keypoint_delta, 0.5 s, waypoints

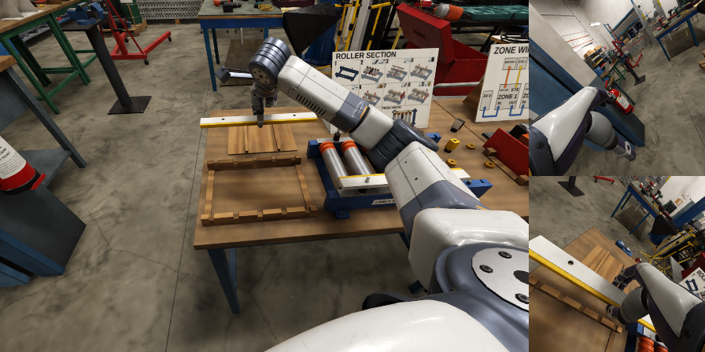R -14 373 593, 0 100 -1, -12 1 99, 32, tips 15 23 124, 24 70 125, 6 70 125, -10 43 56, -22 42 51. L -530 171 88, -19 91 38, 41 42 -81, 96, tips 15 12 123, 21 -106 124, 4 -106 125, -13 -107 122, -28 -104 102. Base. Camera 555, 0 72 69, 100 0 0

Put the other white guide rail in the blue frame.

R501500500497499515501499486t502522494i499488497m499490496r500500500l500500500 L501500500499499500499499500 B449371502
